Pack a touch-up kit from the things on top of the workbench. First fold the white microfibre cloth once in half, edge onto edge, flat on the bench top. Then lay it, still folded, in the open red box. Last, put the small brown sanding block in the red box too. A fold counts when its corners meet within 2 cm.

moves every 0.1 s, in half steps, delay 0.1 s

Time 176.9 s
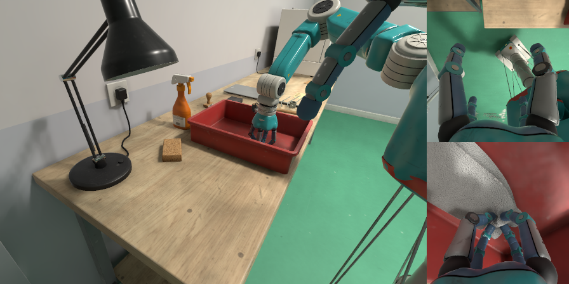C531 R546598416500600500587500450020t500483623i516500623m500517623r483500623e589497452 L538514297501600501476500597126t500573623i573500623m500427623r427500623e579475238

R506498499t500496500i505500500m500504500r495500500
R506498497t500494500i507500500m500507500r493500500
R507496497
R506496497t500495500i505500500m500506500r495500500
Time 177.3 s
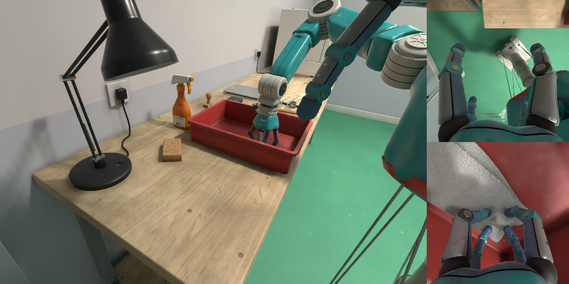C531 R547598415500600499587500450036t500475623i525500623m500524623r475500623e589497452 L538514297501600501476500597126t500573623i573500623m500427623r427500623e579475238

R506498497i504500500
R506498497t500495500i505500500m500505500r495500500
R506498499
R506498499t500494500i506500500m500506500r494500500
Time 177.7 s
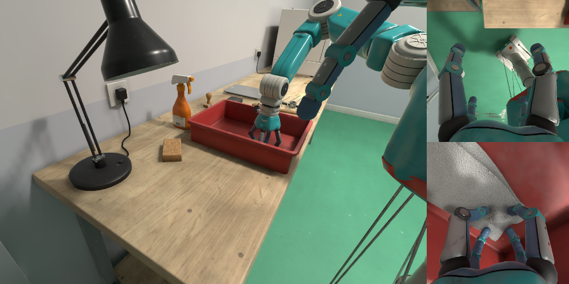C531 R548598415500600499587500450046t500470623i530500623m500530623r470500623e590497452 L538514297501600501476500597126t500573623i573500623m500427623r427500623e579475238

R506496497t500496500i504500500m500504500r496500500
R504482497t500495500i505500500m500505500r495500500
R500464500i504500500m500504500r496500500
R496450501t500495500i505500500m500505500r495500500
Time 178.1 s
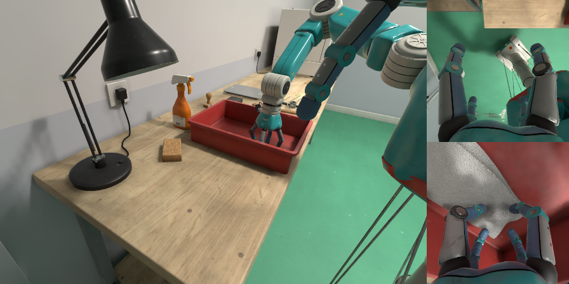C531 R549595414500600499587499450057t500465623i535500623m500535623r465500623e591497452 L538514297501600501476500597126t500573623i573500623m500427623r427500623e579475238

R492440500i504500500r496500500
R484434503t500495500i505500500m500505500r494500500
R474430503i504500500r496500500
R460430504t500495500i506500500m500506500r494500500
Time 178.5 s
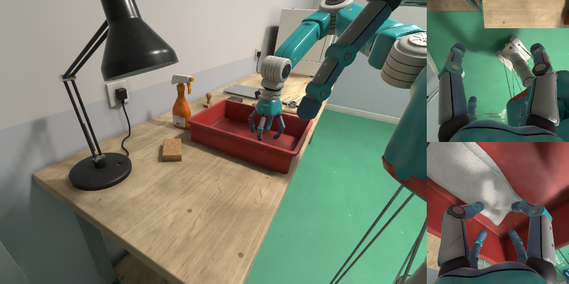C531 R546583415500600500587500450066t500460623i540500623m500540623r460500623e596494453 L539514297501600501476500597126t500573623i573500623m500427623r427500623e579475238

R448434504i504500500m500504500r496500500
R433448501500502500500t500494500i506500500m500506500r494500500
R420464497500504500500t500497500i504500500m500504500r496500500
R411480495500504500500t500494500i506500500m500506500r494500500
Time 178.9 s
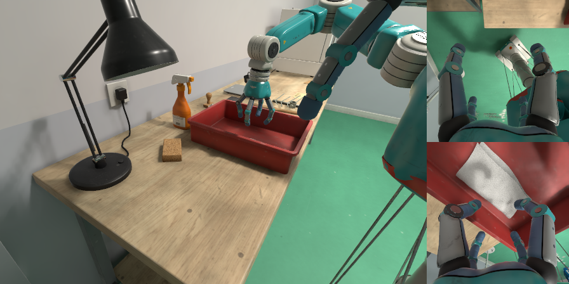C531 R533570415500600500586500450077t500454623i545500623m500545623r455500623e593493452 L539514297501600501476500597126t500573623i573500623m500427623r427500623e579474238

R407490493500504500500t500497500i504500500m500504500r496500500
R405496492500504500500t500494500i506500500m500506500r494500500e420512466
R405498492500506502500t500497500i504500500m500504500r496500500
R404496490502506502500t500494500i507500500m500507500r494500500
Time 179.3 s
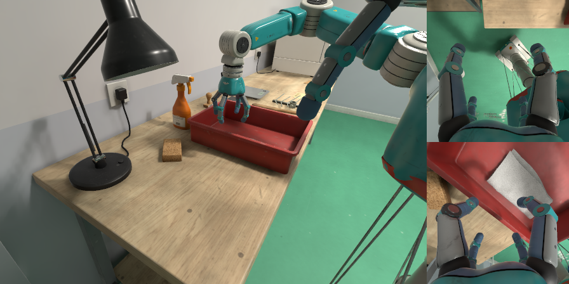C531 R512569413501600499585499447088t500449623i550500623m500550623r449500623e577496446 L538514297501600501476500597126t500573623i573500623m500427623r427500623e579475238

R409498491502506502500t500497500i503500500m500503500r497500500
R409498491500504502500t500494500i506500500m500507500r494500500
R407502491500504502500t500498500i502500500m500502500r497500500
R407512491500504500500t500494500i506500500m500506500r494500500
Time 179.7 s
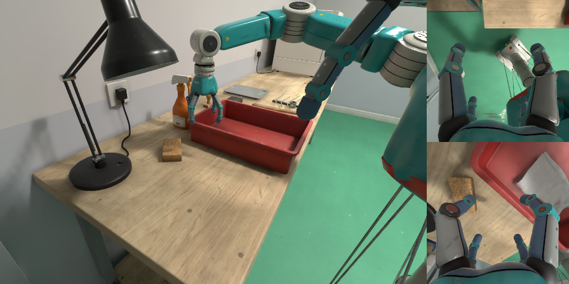C531 R492569410500600500583499444099t500444623i556500623m500556623r444500623e561500436 L538514297501600501476500597126t500573623i573500623m500427623r427500623e580475238

R411524493500504502500t500498500i503500500m500502500r498500500
R424534494t500495500i505500500m500505500r495500500
R438538496t500498500m500503500r497500500
R459532498t500497500i503500500m500503500r497500500
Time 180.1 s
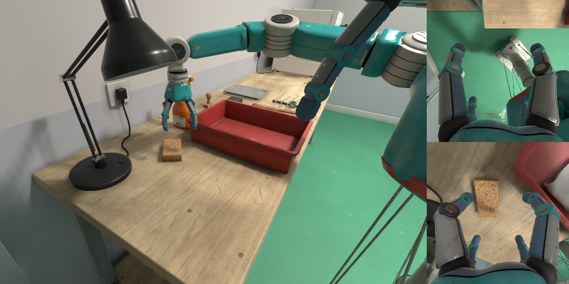C531 R473576408501600499581499442107t500440623i560500623m500560623r440500623e546509419 L538514297501600501476500597126t500573623i573500623m500427623r427500623e579475238

R473522499r498500500
R488510500
hold
R500496502
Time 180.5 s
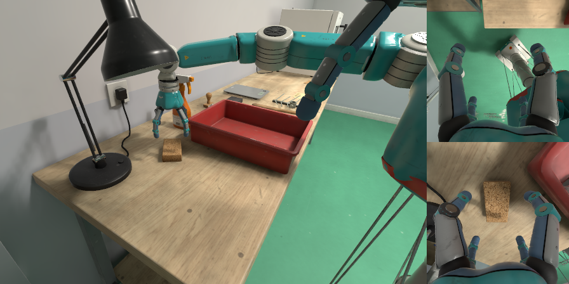C531 R468581407500600500581500442111t500437623i562500623m500562623r438500623e540516408 L538514297501600501476500597126t500573623i573500623m500427623r427500623e579475239

hold
hold
hold
hold
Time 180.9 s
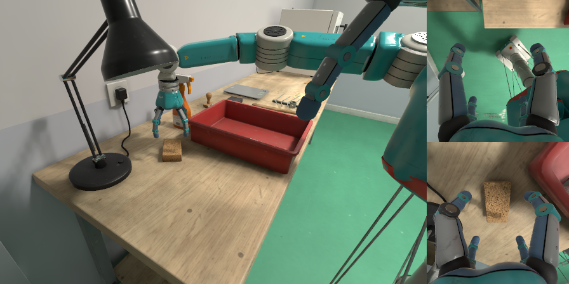C531 R468581407500600500581500442111t500437623i562500623m500562623r437500623e540516408 L538514297501600501476500597126t500573623i573500623m500427623r427500623e579475239

hold
R504496501
hold
hold
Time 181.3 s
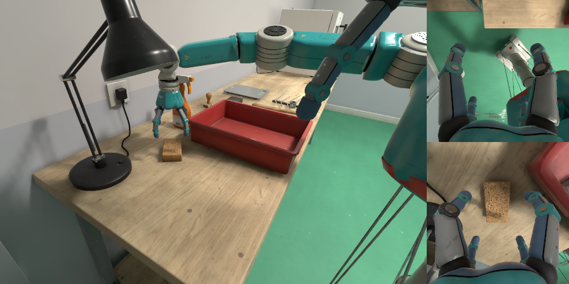C531 R468580408500600500581500442111t500437623i562500623m500562623r437500623e540516409 L538514297501600501476500597126t500573623i573500623m500427623r427500623e579475239

hold
R502514500
R502532500
R500544500
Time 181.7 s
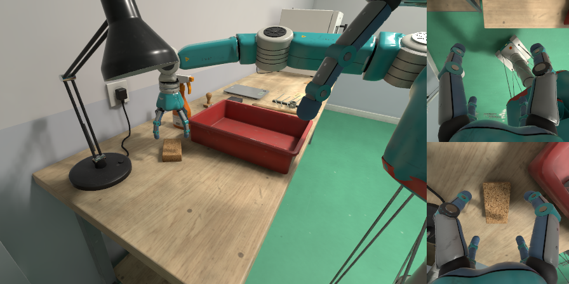C531 R469583408500600500581500442111t500437623i562500623m500562623r437500623e540516409 L538514297501600501476500597126t500573623i573500623m500427623r427500623e579475239

R500546500
R502548500
R502548500
R500542500
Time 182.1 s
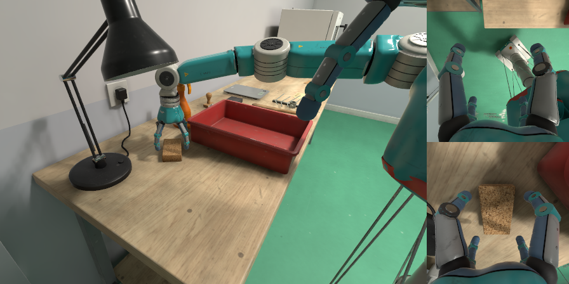C531 R469594408500600500581500442111t500437623i562500623m500562623r437500623e540523405 L538514297501600501476500597126t500573623i573500623m500427623r427500623e579475238

R500534500
R502518500
R502506502
hold
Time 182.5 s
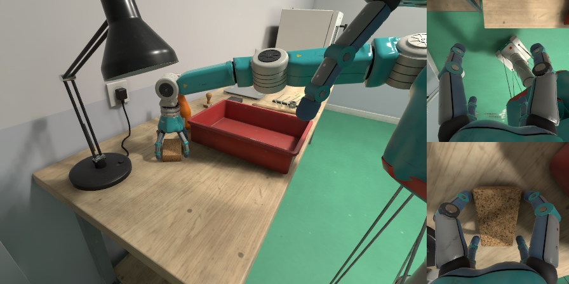C531 R468600408500600500581500442111t500437623i562500623m500562623r437500623e539529400 L538514297501600501476500597126t500573623i573500623m500427623r427500623e579475238

R502496500
hold
hold
Rt500503500i497500500m500498500r503500500
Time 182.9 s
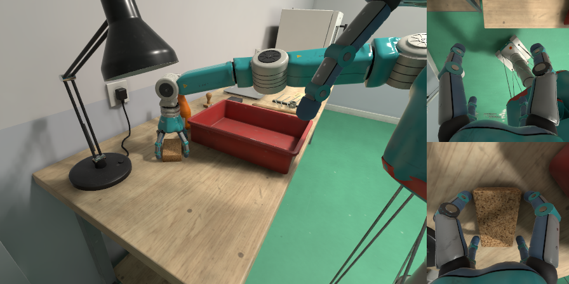C531 R468600408500600500581500442111t500437623i562500623m500562623r437500623e539530400 L538514297501600501476500597126t500573623i573500623m500427623r427500623e579475238

Rt500508500i491500501m500491501r509500501
Rt500502500i498500500m500498500r502500500
Rt500507500i490500501m500489501r510500501
Rt500499499i500500499m500500499r501500499
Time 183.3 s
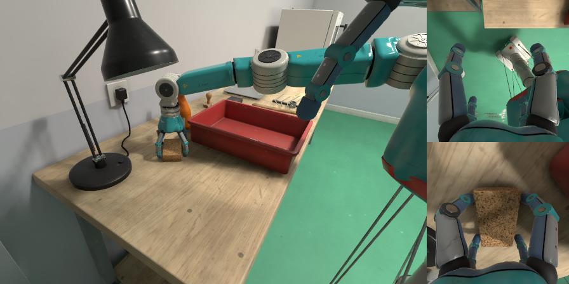C531 R468600408500600500581500442102t500442624i557500624m500557624r442500624e539530400 L538514297501600501476500597126t500573623i573500623m500427623r427500623e579475238

Rt500503500i492500500m500492500r508500500
Rt500515500i477500498m500477498r523500498
Rt500499500i503500499m500503499r497500499
Rt500498500i501500500m500501500r499500500
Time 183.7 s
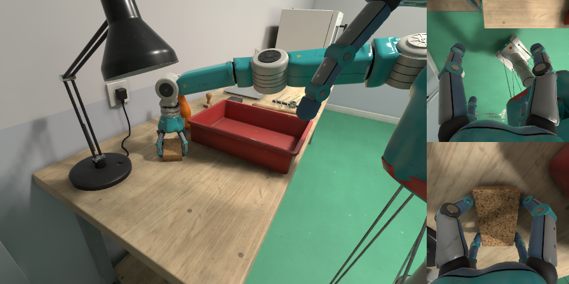C531 R468600408500600500581500442088t500448624i548500624m500549624r450500624e539529400 L538514297501600501476500597126t500573623i573500623m500427623r427500623e579475238

Rt500499499i506500499m500505499r496500499
Rt500504500i495500500m500494500r506500500
Rt500515499i479500498m500479498r522500498
Rt500526497i462500492m500462492r537500493
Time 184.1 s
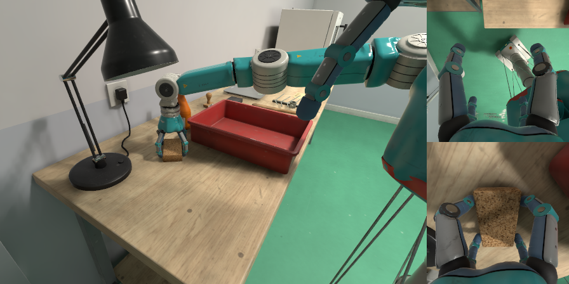C531 R468600408500600500581500442091t500447623i551500623m500551623r448500623e539530400 L538514297501600501476500597126t500573623i573500623m500427623r427500623e579475239

Rt500537490i450500480m500449480r551500481
Rt500539489i448500477m500447478r553500478
Rt500540488i447500476m500446476r554500476
Rr554500476
Ri447500475
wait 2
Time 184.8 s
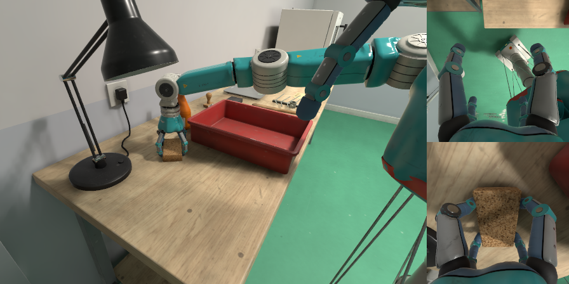C531 R468600408500600500581500442084t500451623i547500623m500548623r451500623e539530400 L538514297501600501476500597126t500573623i573500623m500427623r427500623e579475239

R502482500
R502464502
R505442503
R509428504500502498500
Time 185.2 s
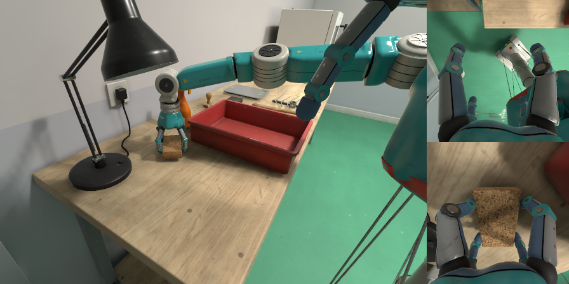C531 R468596408500600500581500442084t500451623i547500623m500548623r451500623e539527403 L538514297501600501476500597126t500573623i573500623m500427623r427500623e579475238

R516414509
R527410513
R543414524500498500500
R559426533500492500500
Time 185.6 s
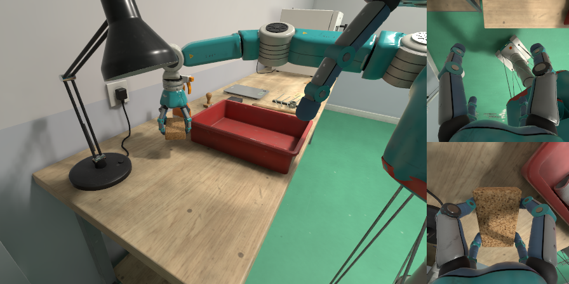C531 R472578410500600500581500441083t500451623i547500623m500548623r452500623e543514414 L538514297501600501476500597126t500573623i573500623m500427623r427500623e579475238

R573452541500480498500
R582476543498470498500e570462576
R584490545498466498500
R584494547498466500500
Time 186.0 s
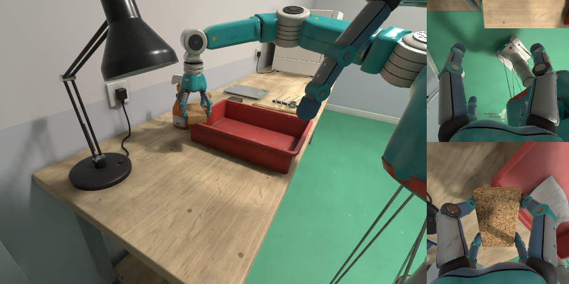C531 R488569419500600500590500455083t500451623i547500623m500548623r452500623e556503431 L538514297501600501476500597126t500573623i573500623m500427623r427500623e579475238

R586498547500464500500
R586498547500464498500
R584498547500464498500
R584496547498464498500
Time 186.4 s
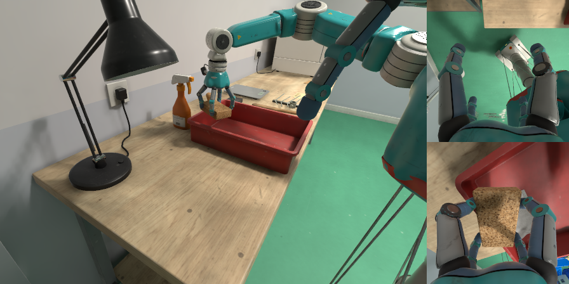C531 R506569430500600500598500481083t500451623i547500623m500548623r452500623e573499444 L538514297501600501476500597126t500573623i573500623m500427623r427500623e579475238

R584496547498466498500
R584498547500466500500
R584502547500464500500
R582510545500466500500
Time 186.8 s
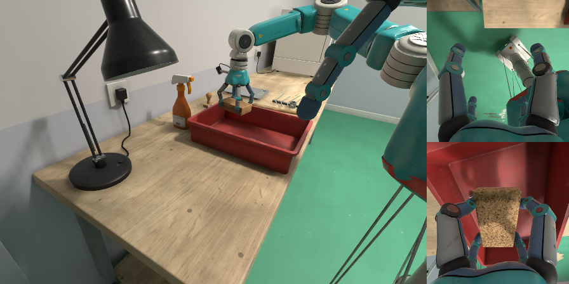C531 R524569441500600500600500508083t500451623i547500623m500548623r452500623e590494451 L538514297501600501476500597126t500573623i573500623m500427623r427500623e579475238

R573528539500478498500
R559546533500488498500
R544558526
R532558518
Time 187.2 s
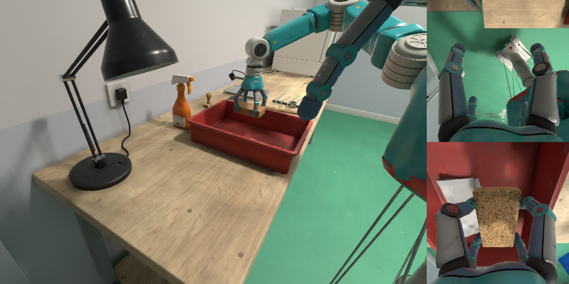C531 R538577449501600500597499523083t500451623i547500623m500548623r452500623e602491453 L539514297501600501476500597126t500573623i573500623m500427623r427500623e579475238

R523546512
R516532507
R509516504
hold
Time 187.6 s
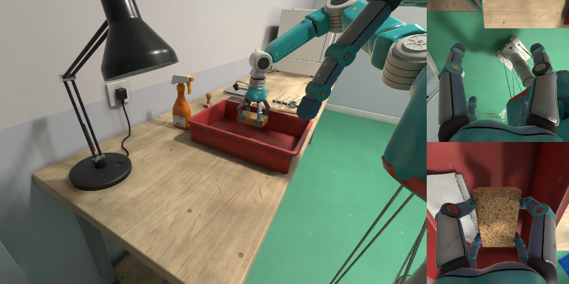C531 R542586451501600500597499522083t500451623i547500623m500548623r452500623e602492453 L539514297501600501476500597126t500573623i573500623m500427623r427500623e579475238

hold
hold
Rm499446475
hold
R500498500
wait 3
R502512500
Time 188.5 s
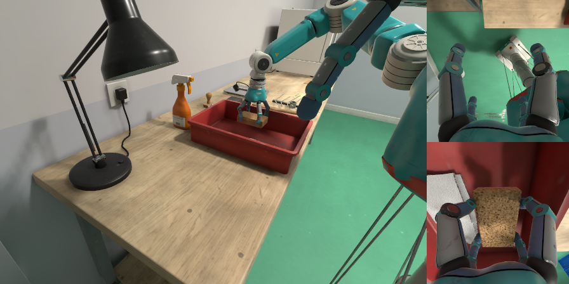C531 R542587451501600500597499522083t500451623i547500623m500548623r452500623e602492453 L538514297501600501476500597126t500573623i573500623m500427623r427500623e579475238

R500530502m499446475
R500538502500498502500m499446475
R500540500m499446475
R502538502m499446475
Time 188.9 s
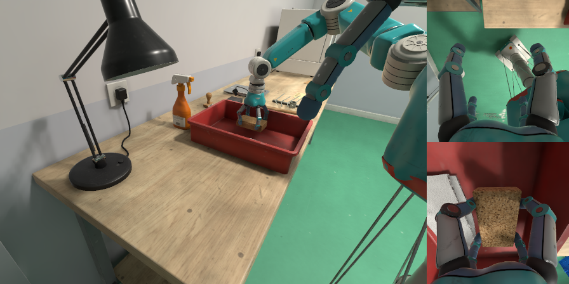C531 R542592452500600500597500523083t500451623i547500623m500548623r452500623e599493453 L538514297501600501476500597126t500573623i573500623m500427623r427500623e579475238

R502532502m499446475
R500516500m499446475
R500504500m499446475
R500502500498500500500m499446475
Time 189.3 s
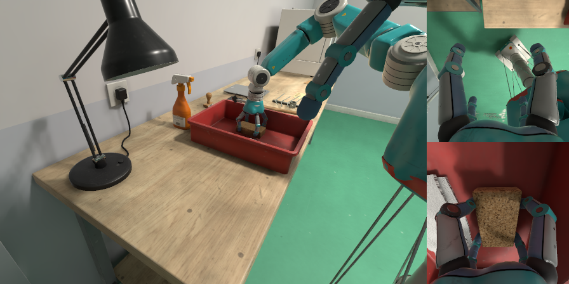C531 R542599452500600500597500523083t500451623i547500623m500548623r452500623e596495453 L539514297501600501476500597126t500573623i573500623m500427623r427500623e579475238

Rm499446475
R502502500m499446475
R500498500500500500500m498446475
Rm498446475
Rm498446475
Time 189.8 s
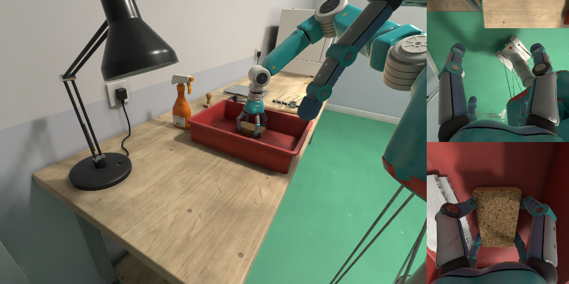C531 R542599452499600500597501523083t500451623i547500623m500548623r452500623e596495453 L539514297501600501476500597126t500573623i573500623m500427623r427500623e579475238

Rm498446475
Rt500534492i452500482m498452482r548500482
Rt500515499i478500497m499478497r522500497
Rt500499500i500500501m500500501r499500500
Rt500498500i502500500m500502500r498500500
Rt500497500i502500500m500502500r498500500
Rt500498500i502500500m500502500r498500500
Rt500498500i502500500m500502500
hold
Rt500498500i503500500m500502500r498500500
Rt500497500i504500500m500504500r496500500
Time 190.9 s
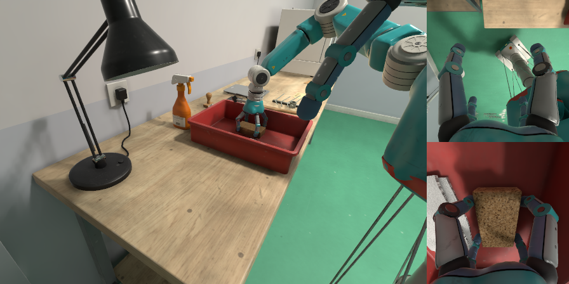C531 R542599452499600500597501523094t500446623i552500623m500553623r447500623e596495453 L538514297501600501476500597126t500573623i573500623m500427623r427500623e579475238

Rt500498500m500503500r497500500
hold
Ri502500500m500502500r499500500
Rt500497500i504500500m500504500r496500500
hold
Rr497500500
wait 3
R502486500
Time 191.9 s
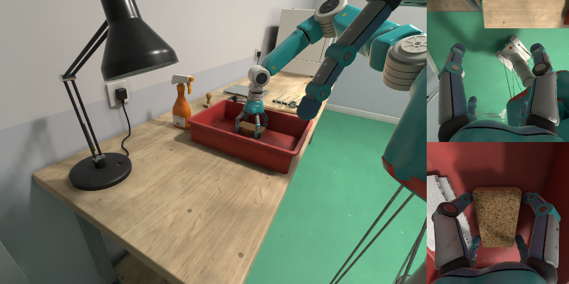C531 R542599452499600500597501523105t500441623i559500623m500559623r441500623e596495453 L538514297501600501476500597126t500573623i573500623m500427623r427500623e579475238

R502472500502500498500
R502456498
R499444494
R496434489
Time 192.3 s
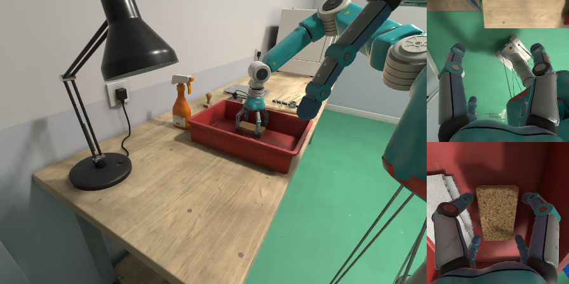C531 R542594452500600500597500523105t500441623i559500623m500559623r441500623e598494453 L538514297501600501476500597126t500573623i573500623m500427623r427500623e579475238

R493426483
R489416476
R486406470
R485402466
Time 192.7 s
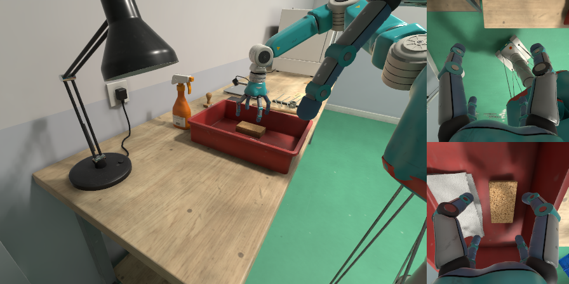C531 R540578448500600501597500523105t500441623i559500623m500559623r441500623e604490453 L539514297501600501476500597126t500573623i573500623m500427623r427500623e579475238

R485404464498500500500
R486414468
R488426472
R490440480
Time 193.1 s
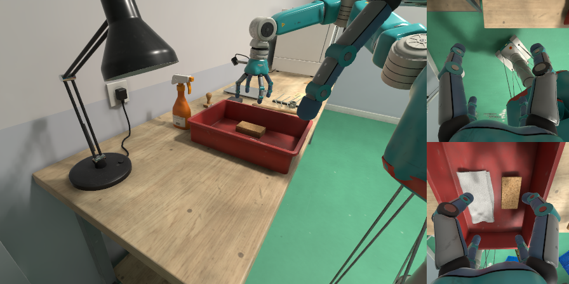C531 R537558441500600500597500523105t500441623i559500623m500559623r441500623e607488452 L539514297501600501476500597126t500573623i573500623m500427623r427500623e579475238

R493456485
R496474491
hold
hold
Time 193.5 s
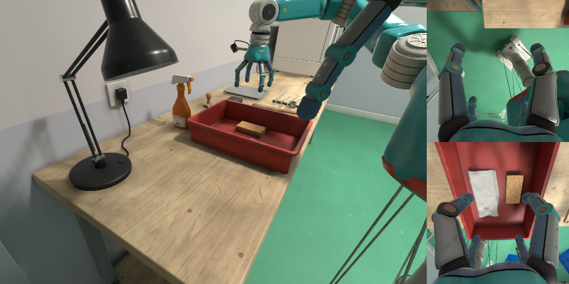C531 R535548437500600500597500523105t500441623i559500623m500559623r441500623e606488452 L538514297501600501476500597126t500573623i573500623m500427623r427500623e579475238

hold
hold
hold
hold
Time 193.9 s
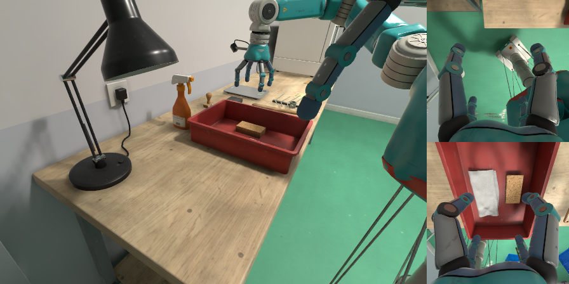C531 R535548437500600500597500523105t500441623i559500623m500559623r441500623e606488452 L539514297501600501476500597126t500573623i573500623m500427623r427500623e579475238

hold
hold
hold
hold
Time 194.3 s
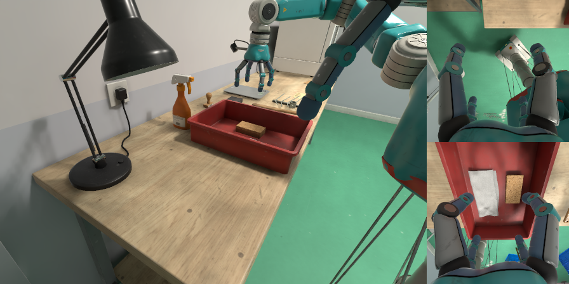C531 R535548437500600500597500523105t500441623i559500623m500559623r441500623e606488452 L538514297501600501476500597126t500573623i573500623m500427623r427500623e579475238

done
